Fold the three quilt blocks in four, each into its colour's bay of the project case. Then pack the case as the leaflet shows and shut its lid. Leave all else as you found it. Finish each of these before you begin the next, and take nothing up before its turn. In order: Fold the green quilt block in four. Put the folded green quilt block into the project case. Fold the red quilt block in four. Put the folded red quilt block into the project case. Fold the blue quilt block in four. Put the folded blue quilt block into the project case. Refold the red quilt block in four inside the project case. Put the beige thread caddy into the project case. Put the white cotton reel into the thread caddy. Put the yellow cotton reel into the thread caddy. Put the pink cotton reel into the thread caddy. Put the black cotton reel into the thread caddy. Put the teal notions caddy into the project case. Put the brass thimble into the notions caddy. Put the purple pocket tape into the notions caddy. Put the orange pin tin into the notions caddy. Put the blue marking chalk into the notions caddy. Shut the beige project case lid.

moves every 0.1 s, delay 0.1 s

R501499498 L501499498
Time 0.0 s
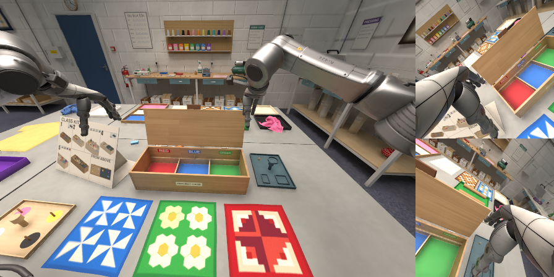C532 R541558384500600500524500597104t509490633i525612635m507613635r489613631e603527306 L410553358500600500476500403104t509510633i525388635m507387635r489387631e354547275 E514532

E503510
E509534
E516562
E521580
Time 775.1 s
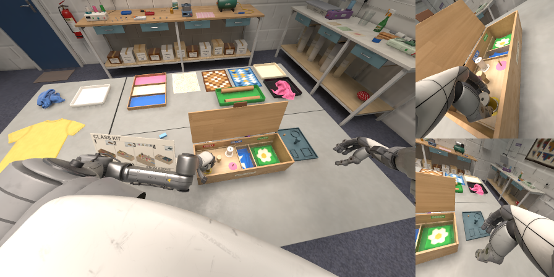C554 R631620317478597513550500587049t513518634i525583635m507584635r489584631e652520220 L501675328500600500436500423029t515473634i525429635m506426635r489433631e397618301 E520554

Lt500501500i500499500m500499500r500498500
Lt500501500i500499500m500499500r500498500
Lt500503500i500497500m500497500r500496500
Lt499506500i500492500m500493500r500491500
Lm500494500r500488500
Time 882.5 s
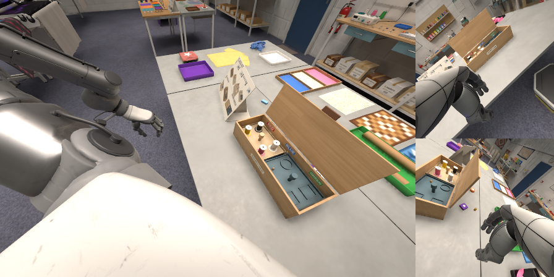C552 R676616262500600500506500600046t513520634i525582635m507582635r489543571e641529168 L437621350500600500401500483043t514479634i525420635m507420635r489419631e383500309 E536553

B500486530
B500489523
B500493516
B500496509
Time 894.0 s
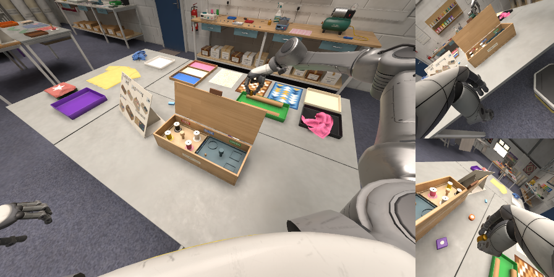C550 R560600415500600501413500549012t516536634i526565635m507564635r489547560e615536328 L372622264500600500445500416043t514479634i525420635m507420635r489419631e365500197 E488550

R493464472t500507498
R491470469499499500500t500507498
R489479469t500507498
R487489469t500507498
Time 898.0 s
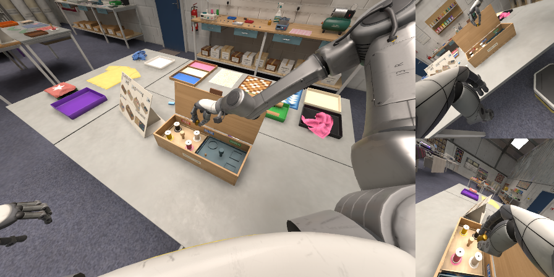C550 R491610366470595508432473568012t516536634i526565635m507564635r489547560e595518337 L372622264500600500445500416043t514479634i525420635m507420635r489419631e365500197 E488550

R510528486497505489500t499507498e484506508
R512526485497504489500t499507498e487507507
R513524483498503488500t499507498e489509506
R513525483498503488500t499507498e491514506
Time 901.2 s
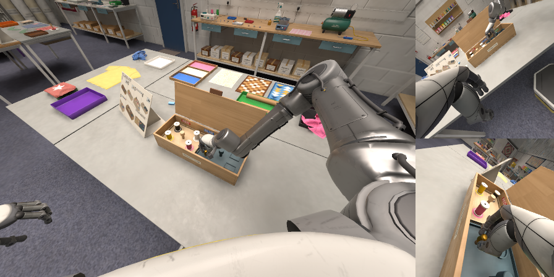C550 R499657358498600503435497576012t516536634i526565635m507564635r489547560e586552344 L372622264500600500445500416043t514479634i525420635m507420635r489419631e365500197 E488550

R501507499t498507498m500498500
R501507499t498507498
R501506499t498507498
R501505499t498507498
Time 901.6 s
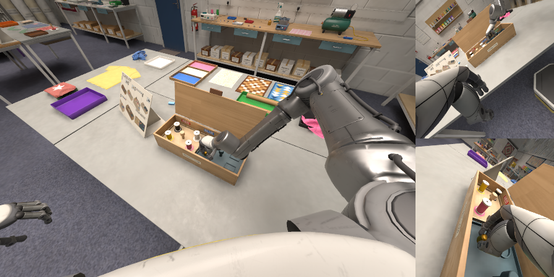C550 R499661358498600503435497576012t516536634i526565635m507564635r489547560e586555344 L372622264500600500445500416043t514479634i525420635m507420635r489419631e365500197 E488550

R501503499t498507498
Rt498507498
Rt498507498
Rt498507498
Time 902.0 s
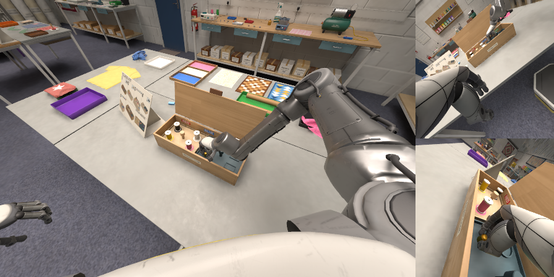C550 R499662358498600503435497576012t516536634i526565635m507564635r489547560e585557344 L372622264500600500445500416043t514479634i525420635m507420635r489419631e365500197 E488550

Rt498507498
Rt499504499i499498499m500499499
Rt500499500i500499500m500499500
Ri500501500m500501500
hold
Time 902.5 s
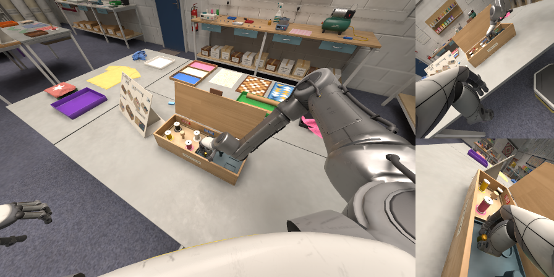C550 R499662358498600503435497576013t516536634i526565635m507565635r489547560e585557344 L372622264500600500445500416043t514479634i525420635m507420635r489419631e365500197 E488550

Rt500499500i500501500m500502500
Ri500502500m500502500
Rt499495500i500505500m500505500
Rt499494500i500507500m500508500r500498505
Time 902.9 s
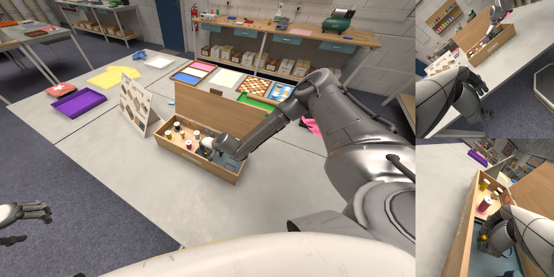C550 R499662358498600503435497576016t516534634i526567635m507567636r489547560e585557344 L372622264500600500445500416043t514479634i525420635m507420635r489419631e365500197 E488550

Ri500505500m500506500
Rr500499506
Rt500499500r500499506
Rt500499500
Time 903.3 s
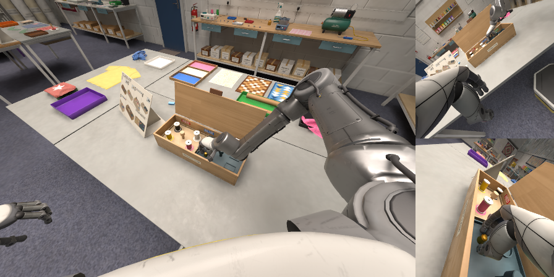C550 R499662358498600503435497576029t515529634i526573635m507574636r489545566e585557344 L372622264500600500445500416043t514479634i525420635m507420635r489419631e365500197 E488550

Rr500499503
hold
hold
Rr500500501
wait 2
R501491500e497489502
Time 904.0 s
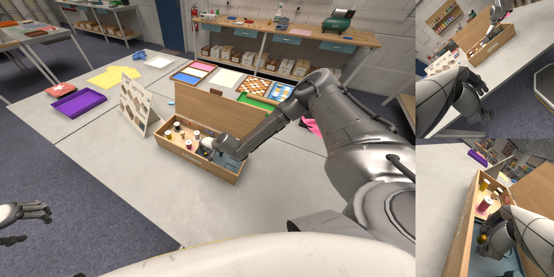C550 R499662358498600503435497576030t515528634i526573635m507574636r489544571e585557344 L372622264500600500445500416043t514479634i525420635m507420635r489419631e365500197 E488550

R501481500
R501473499
R501469498
R501466498
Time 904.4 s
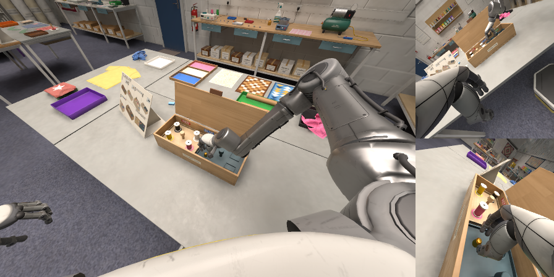C550 R499654358498600503435496576030t515528634i526573635m507574636r489544572e586551344 L372622264500600500445500416043t514479634i525420635m507420635r489419631e365500197 E488550

R501466498e501469499
R501466499e499465499
R501467499
R501472499
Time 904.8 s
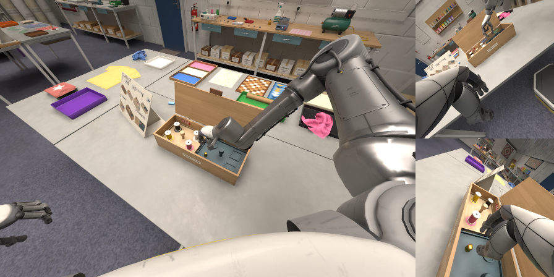C550 R499640358498600503435496576030t515528634i526573635m507574636r489544572e587538344 L372622264500600500445500416043t514479634i525420635m507420635r489419631e365500197 E488550

R501480500
R501488500
hold
hold
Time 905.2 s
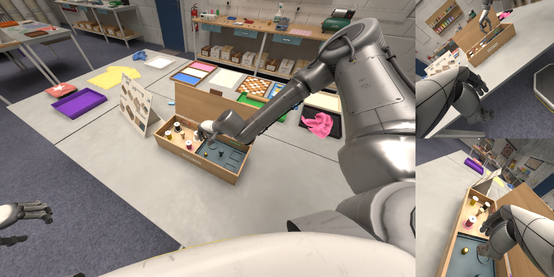C550 R499633358498600503435496576030t515528634i526573635m507574636r489544572e588530343 L372622265500600500445500416043t514479634i525420635m507420635r489419631e365500197 E488550

hold
R500498500
R497494501500499503500
R491485505500497507500e507498497
R486474509500494512500e513496494
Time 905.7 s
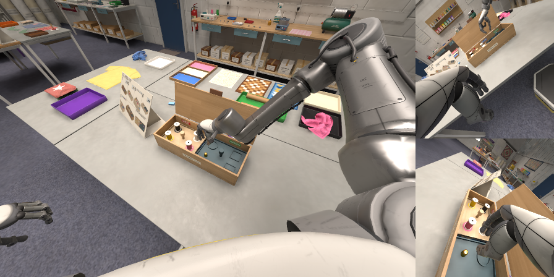C550 R498631358495600503434495575030t515528634i526573635m507574636r489544572e589530342 L372622264500600500445500416043t514479634i525420635m507420635r489419631e365500197 E488550

R484464511501491515500e520496491
R486455512501489517500e524496489
R492449512501486516500e529496486
R503447511502483513500e532497483
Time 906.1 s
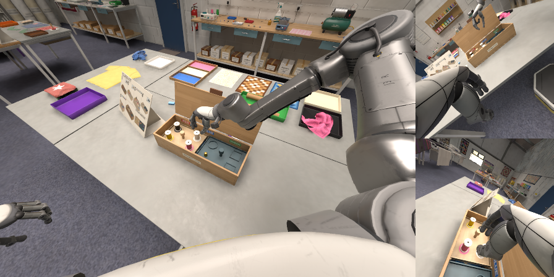C550 R490614363474596502427479565030t515528634i526573635m507574636r489544572e596527339 L372622264500600500445500416043t514479634i525420635m507420635r489419631e366500197 E488550

R516449509503482509500e536498479
R530455509504483503500e536498477
R543463509504485497500e533498476
R554472510503488491500e532498475
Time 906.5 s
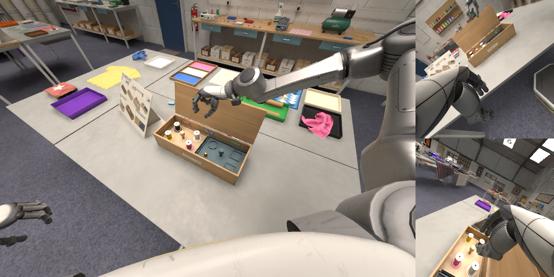C550 R497594368466594499415469543030t515528634i526573635m507574636r489544572e610524330 L372622264500600500445500416043t514479634i525420635m507420635r489419631e365500197 E488550

R561479511502492487500e529498475
R565485512501496484500e524497477
R563489511500499483500e519496480
R556491509500501484500e514496484
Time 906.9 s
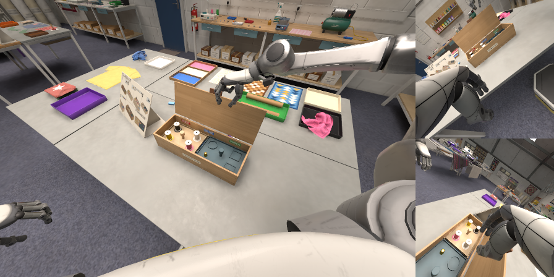C550 R523586373484599500407485534030t515528634i526573635m507574636r489544572e623522319 L372622265500600500445500416043t514479634i525420635m507420635r489419631e365500197 E488550

R545493507500502487500e510497488
R530495504499502491500
R515497501
hold
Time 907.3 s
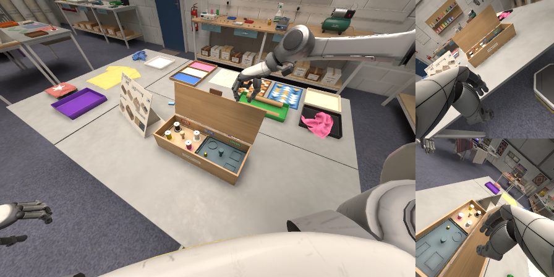C550 R540584375499600500407499536030t515528634i526573635m507574636r489544572e628521313 L371622265500600500445500416043t514479634i525420635m507420635r489419631e365500197 E488550

hold
hold
hold
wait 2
R500500498
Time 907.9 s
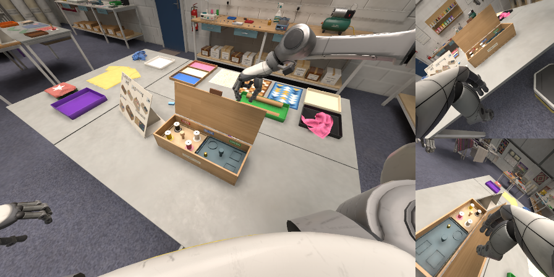C550 R540584375500600500407500536030t515528634i526573635m507574636r489544572e628521313 L372622265500600500445500416043t514479634i525420635m507420635r489419631e365500197 E488550

hold
hold
R502499500
R509498508500498500500t499496500i500504500m500503500
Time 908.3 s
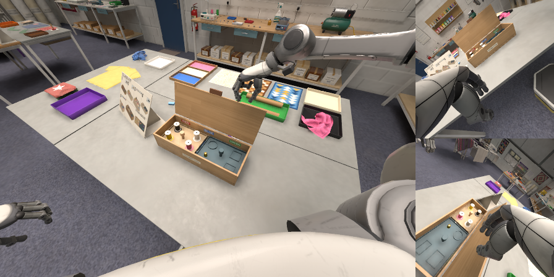C550 R540584375500600500407500536030t515528634i526573635m507574636r489544572e628521313 L372622265500600500445500416043t514479634i525420635m507420635r489419631e365500197 E488550

R517498518500496500500t499493500i500507500m500507500
R523498526500494500500t498490500i500510500m500510500
R528499532500492500500t498490500i500510500m500511500
R528499533501491500500t499491500i500509500m500509500
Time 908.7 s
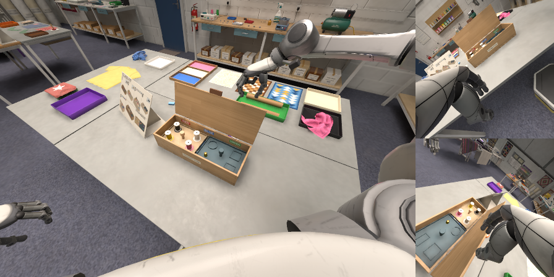C550 R548583384500600500404500529047t513519634i526582635m507583636r489544572e627523314 L372622265500600500445500416043t514479634i525420635m507420635r489419631e365500197 E488550

R525499530501491500500
R522500527500491500500
R520503527500490499500
R518514528501487499500
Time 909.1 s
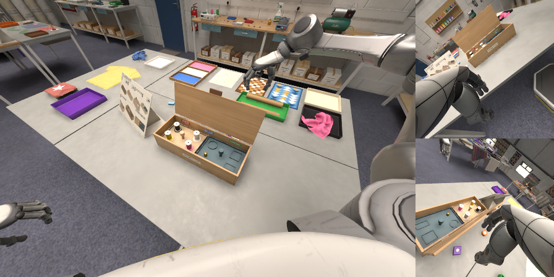C550 R558583397499600499401499516061t512512634i526589635m507590636r489544572e623528320 L371622264500600500445500416043t514479634i525420635m507420635r489419631e365500197 E488550

R515525528501485499500
R511535526500485499500
R507539522500485499500
R500540514501486499500
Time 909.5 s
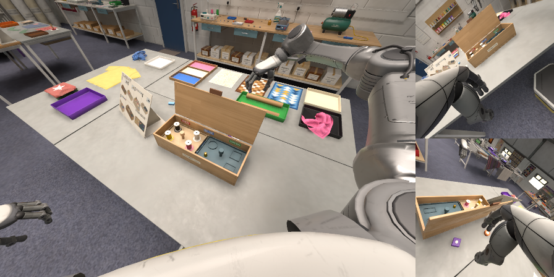C550 R564595409499600499400499494061t512512634i526589635m507590636r489544572e611538331 L371622264500600500445500416043t514479634i525420635m507420635r489419631e365500197 E488550

R493538507501487500500
R488538501501488500500
R485537497500489500500
R485531495500491500500
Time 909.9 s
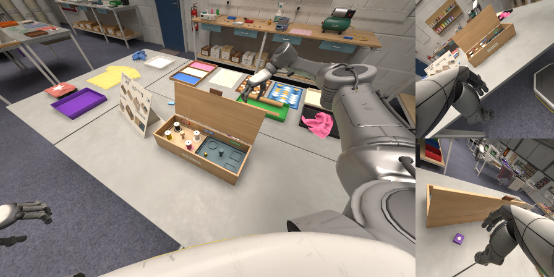C550 R561612412498600500403498475061t512512634i526589635m507590636r489544572e598551339 L372622264500600500445500416043t514479634i525420635m507420635r489419631e365500196 E488550

R487524494500494500500
R492512495501497499500
R498503497
R501499498500500500500
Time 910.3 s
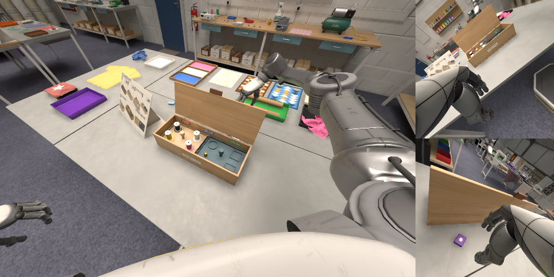C550 R556620411499600500406499467061t512512634i526589635m507590636r489544572e593557341 L372622264500600500445500416043t514479634i525420635m507420635r489419631e365500196 E488550

hold
hold
hold
R500504498e497505501 L501504499e499506502
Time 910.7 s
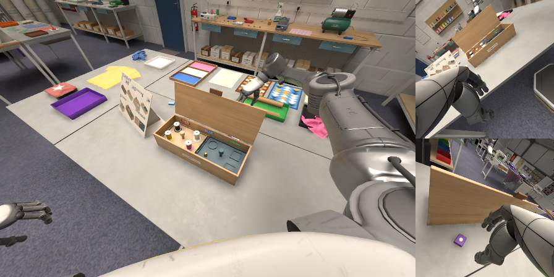C550 R556620411499600500406498467061t512512634i526589635m507590636r489544572e592558341 L372622264500600500445500416043t514479634i525420635m507420635r489419631e365500197 E488550

R501512498e497513501 L501512499e499514502
R501520498e496522501 L501520499e498522502
R501524499e495526501 L500525499e497525503
R500525499e495527501 L500526499e496526503
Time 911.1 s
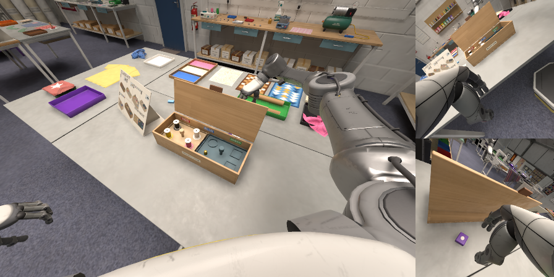C550 R556621411498600500406498467061t512512634i526589635m507590636r489544572e592556341 L372623264500600500445500416043t514479634i525420635m507420635r489419631e365499197 E488550

R500522498e496525501 L500522499e498523502
R500518498e497521501 L500517498e501519501
R501510498e498515501 L501509498e503513499
hold
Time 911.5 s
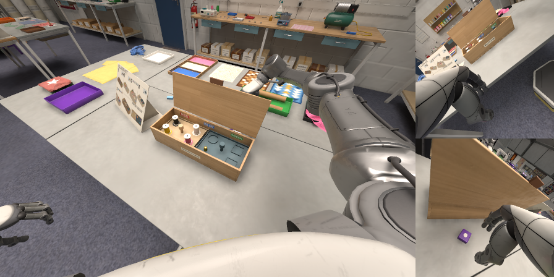C550 R556621411499600499406499467061t512512634i526589635m507590636r489544572e592557341 L372623264500600500445500416043t514479634i525420635m507420635r489419631e365500197 E488550

hold
hold
L500501499
hold
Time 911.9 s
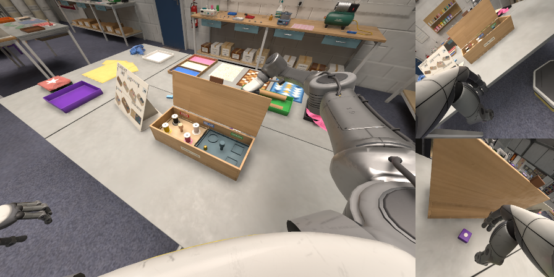C550 R556620411498600500406498467061t512512634i526589635m507590636r489544572e593557341 L372622264500600500445500416043t514479634i525420635m507420635r489419631e365500197 E488550

R499503497
R495509494
R492516491
R489522489
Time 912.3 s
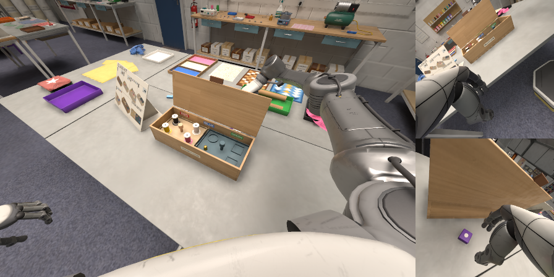C550 R555623410499600499406499467061t512512634i526589635m507590636r489544572e593558341 L372622264500600500445500416043t514479634i525420635m507420635r489419631e365500197 E488550

R487525489
R486526488
R486526488
R487526488
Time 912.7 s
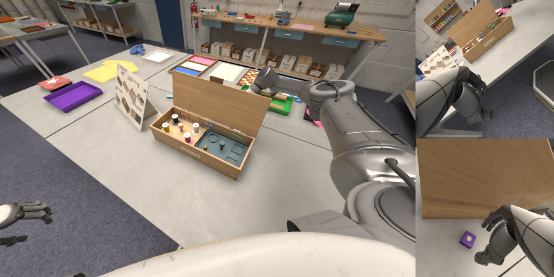C550 R549634405499600499406499467061t512512634i526589635m507590636r489544572e595562339 L372622264500600500445500416043t514479634i525420635m507420635r489419631e365500197 E488550

R489524489
R491519490
R494512493
hold
